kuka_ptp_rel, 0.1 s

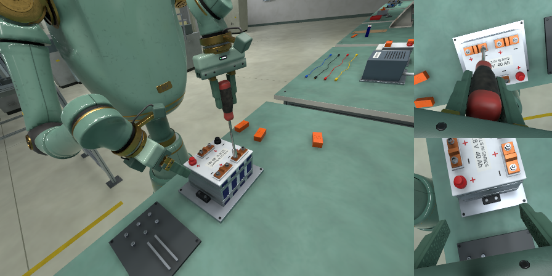R joints 5 19 -8 114 96 -128 -19, 346 -170 199, 1 50 -86, 100 -1 0, 94. L joints 110 5 -125 100 -97 64 -137, 398 5 306, 8 0 -100, -45 -89 -3, 29. Torso joints 523. Base. Camera 680 -335 504, -61 55 -57, 73 66 -15

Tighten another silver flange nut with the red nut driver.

R: PTP_REL {A1 0.00, A2 0.01, A3 0.03, A4 -0.04, A5 0.02, A6 0.01, A7 -0.05}
L: PTP_REL {A1 0.12, A2 0.18, A3 0.15, A4 -0.01, A5 0.19, A6 0.21, A7 0.78}
L: GRIP(19.9)
